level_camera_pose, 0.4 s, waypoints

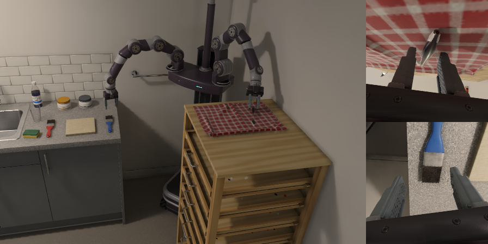R -457 1189 2111, -4 100 6, -88 -1 -47, 68. L 459 926 1708, -8 72 -69, 99 0 -12, 34. Camera 1334, 3 52 85, 100 -5 0
R386797778496600506412499453068 L615732677492572431599500488034

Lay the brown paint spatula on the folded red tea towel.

L614716676493575434599500489042
